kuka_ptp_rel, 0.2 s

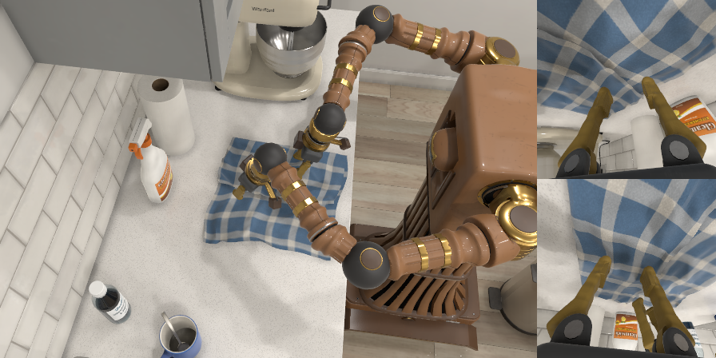R joints 105 7 79 88 89 78 -98, 499 39 54, 28 2 -96, 0 100 2, 48. L joints 91 27 96 75 -98 -76 13, 623 122 54, 30 -18 -94, 57 82 3, 48. Torso joints 359. Camera 487 723 1118, 7 -51 -86, -99 -14 0

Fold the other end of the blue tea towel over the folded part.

R: PTP_REL {A1 -0.69, A2 1.02, A3 -0.52, A4 -2.77, A5 0.03, A6 -0.61, A7 -3.77}
R: GRIP(40.8)
L: PTP_REL {A1 -0.40, A2 5.24, A3 -0.23, A4 6.91, A5 0.43, A6 0.34, A7 1.83}
L: GRIP(40.8)
